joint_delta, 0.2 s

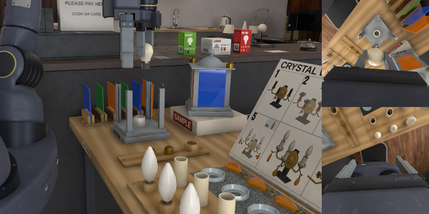R joints -15 15 30 98 -21 85 50, 343 -55 293, 0 0 -100, 0 -100 0, 110. L joints -15 8 -18 93 -18 79 150, 411 302 267, 0 0 -100, 51 86 0, 44. Torso joints 480. Base. Camera 321 -772 382, 13 96 -26, 99 -12 2

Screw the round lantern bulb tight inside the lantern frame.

R500501500499499500500500 L530502471581498402565495 B500500500
